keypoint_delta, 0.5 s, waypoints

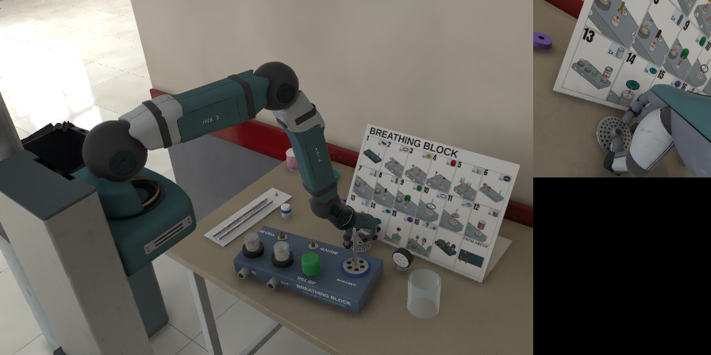R 145 988 1143, -4 99 10, 93 0 36, 15, tips 17 26 106, 17 68 107, 6 43 75. Base. Camera 996, -6 54 84, 99 12 0

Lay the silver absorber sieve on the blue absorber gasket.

R500512501505500500497500497t500500500i500500500m500500500
